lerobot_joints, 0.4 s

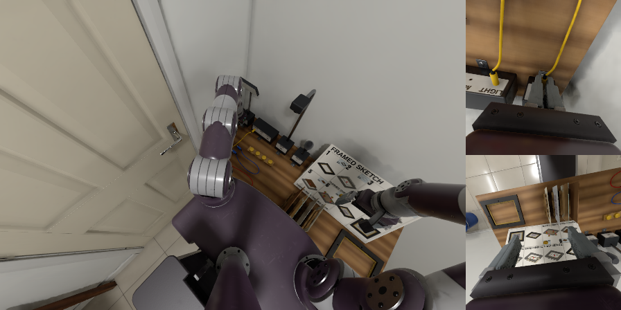R joints 2 4 21 129 0 26 -2, 321 -199 333, 0 0 -100, 0 100 0, 94. L joints 34 83 1 69 31 17 -64, 510 453 55, 26 -1 -97, 1 100 -1, 10. Torso joints 852. Base. Camera -11 44 927, 33 30 -90, 67 -74 0
{"right_j1.pos": 2.5, "right_j2.pos": 3.9, "right_j3.pos": 20.7, "right_j4.pos": 129.2, "right_j5.pos": -0.1, "right_j6.pos": 26.3, "right_j7.pos": -2.4, "right_grip.pos": 100, "left_j1.pos": 34.2, "left_j2.pos": 82.7, "left_j3.pos": 1.4, "left_j4.pos": 69.0, "left_j5.pos": 31.3, "left_j6.pos": 17.0, "left_j7.pos": -64.2, "left_grip.pos": 11, "t1.pos": 852.4, "forward.pos": 0.0, "left.pos": 0.0, "turn_left.pos": 0.0}

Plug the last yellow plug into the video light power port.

{"right_j1.pos": 2.5, "right_j2.pos": 3.9, "right_j3.pos": 20.7, "right_j4.pos": 129.2, "right_j5.pos": -0.1, "right_j6.pos": 26.3, "right_j7.pos": -2.3, "right_grip.pos": 100, "left_j1.pos": 34.0, "left_j2.pos": 83.5, "left_j3.pos": 0.7, "left_j4.pos": 68.0, "left_j5.pos": 29.9, "left_j6.pos": 17.7, "left_j7.pos": -62.6, "left_grip.pos": 0, "t1.pos": 852.4, "forward.pos": 0.0, "left.pos": 0.1, "turn_left.pos": 0.0}
